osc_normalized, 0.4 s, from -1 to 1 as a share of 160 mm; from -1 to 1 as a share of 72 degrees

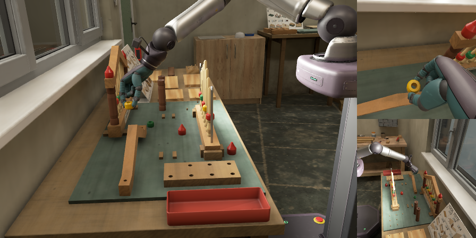R 722 -14 196, 10 42 -90, 83 -53 -16, 11, tips 14 30 124, 15 67 125, 6 45 64, -10 42 57, -22 42 52. Base. Camera 583 987 510, -2 -94 -35, -100 3 -3

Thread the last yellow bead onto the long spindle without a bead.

[-0.414, -0.368, 0.256, 0.000, -0.006, -0.211, 1.00, -0.001, 0.007, -0.003, 0.005, -0.008, -0.002, 0.000, 0.001, -0.008, 0.000, 0.000, 0.000, 0.000, 0.000, 0.000, 0.000, 0.000, 0.000]
